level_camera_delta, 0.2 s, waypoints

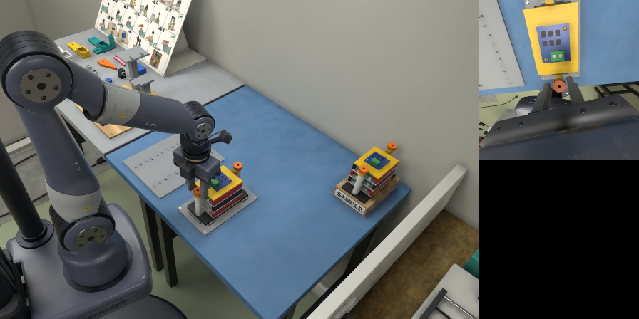R -73 771 678, 0 100 1, 81 0 -59, 32. Base. Camera 878, 3 70 72, 100 -4 0

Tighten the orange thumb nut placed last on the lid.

R500499499499446500500 B500500500
